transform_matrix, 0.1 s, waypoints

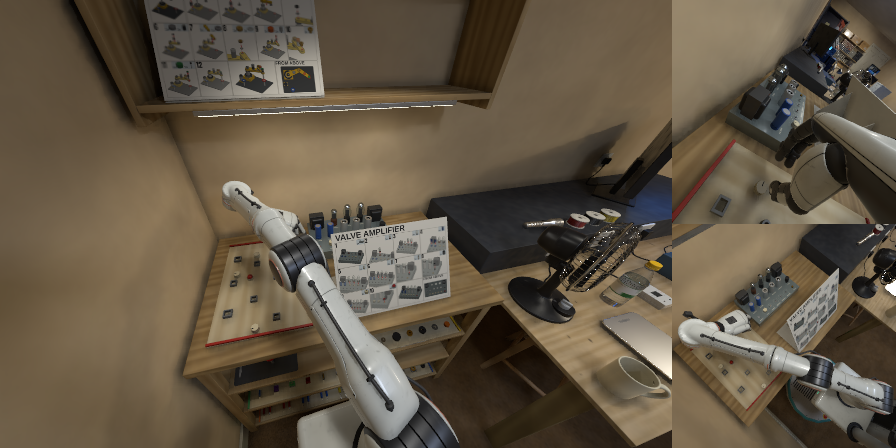R 760 134 912, 3 -4 -100, -10 -99 4, 34, tips 21 39 176, 34 94 178, 9 94 178, -14 57 94, -31 55 85. Base. Camera 26 134 1545, 76 -21 -61, -27 -96 0
matrix: 0.994 -0.105 0.034 0.760 -0.103 -0.994 -0.044 0.134 0.038 0.041 -0.998 0.912; gripper: 0.034; thumb: 0.021 0.039 0.176; index: 0.034 0.094 0.178; middle: 0.009 0.094 0.178; ring: -0.014 0.057 0.094; little: -0.031 0.055 0.085
base: 0.000 0.000 0.000

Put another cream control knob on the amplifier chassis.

matrix: 0.986 -0.161 0.033 0.767 -0.160 -0.986 -0.041 0.145 0.039 0.035 -0.999 0.897; gripper: 0.033; little: -0.030 0.055 0.085
